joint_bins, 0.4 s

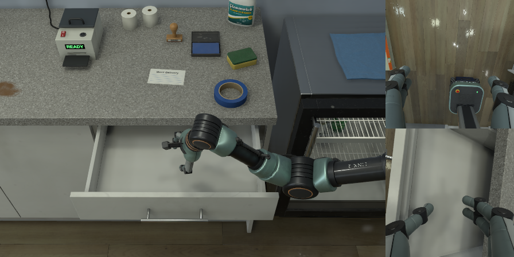R joints 48 13 81 -10 -109 64, 659 -409 175, 30 -35 -89, 17 -90 41, 49, tips 0 -36 146, 12 29 147, -12 30 147. L joints 57 0 58 0 -116 90, 657 237 118, 0 0 -100, 0 -100 0, 126, tips 0 75 145, 12 -74 147, -12 -74 147. Torso joints 603. Camera 602 325 1172, 2 -64 -77, -100 -1 -1

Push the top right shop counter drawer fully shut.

144 69 76 43 156 157 61 128 135 126 128 122 126 128 122 126 128 128 128 128 128 128 255 128 128 128 128 128 128 128 128 128 128
